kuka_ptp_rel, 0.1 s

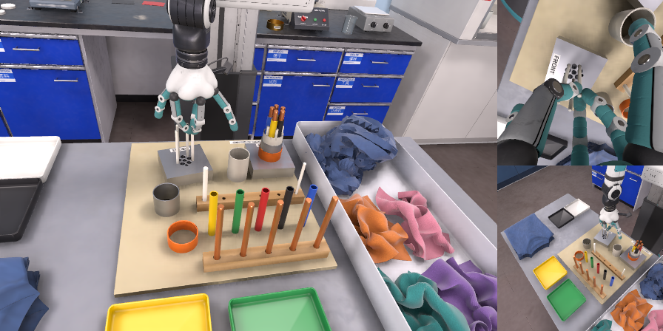R joints 19 36 136 2 8 -1, 378 -110 145, 0 0 -100, 94 -34 0, 1, tips 0 -9 146, 90 -30 145, 5 6 146, -5 7 147, -89 -29 145. Torso joints 884. Camera 995 -156 548, -74 23 -63, 21 97 11

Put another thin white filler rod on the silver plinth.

PTP_REL {A1 -0.01, A2 0.28, A3 -0.09, A4 0.06, A5 -0.19, A6 -0.05}
GRIP(0.0)
